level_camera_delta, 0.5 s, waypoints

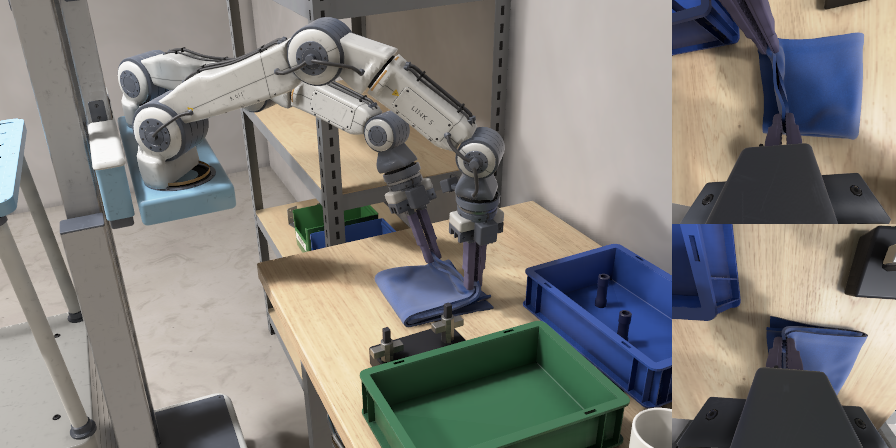R 198 648 1031, -1 100 6, -94 2 -34, 5. L 139 648 1129, 30 91 -28, -90 17 -40, 5. Camera 699, -3 45 89, 100 6 0

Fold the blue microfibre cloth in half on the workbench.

R504504501499500499495 L504504502500500499495
